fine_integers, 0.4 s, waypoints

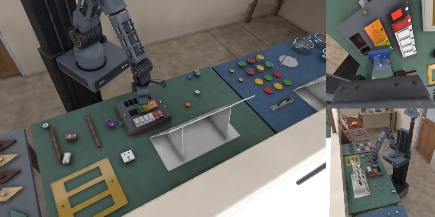R 420 -7 127, 0 1 -100, 74 -67 -1, 44. Base. Camera 878 -543 919, -33 53 -78, 80 59 6
41969,-723,12692,-28641,-12690,-101,4387,0,0,0

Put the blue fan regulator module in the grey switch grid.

40663,-5659,10816,-26537,-16689,-91,3555,-1,-1,1
